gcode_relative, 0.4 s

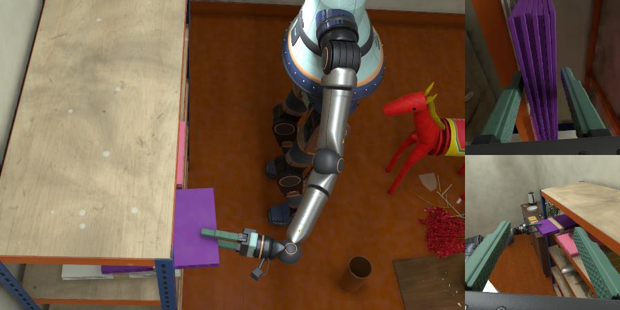R 250 -102 458, 28 96 -7, 93 -29 -22, 80. L 417 685 45, 99 -17 -1, 1 0 100, 46. Camera 440 1256 1390, -6 -52 -85, -100 0 7

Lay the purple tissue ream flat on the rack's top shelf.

T2 G91 G1 X22.9 Y-4.1 Z-0.5
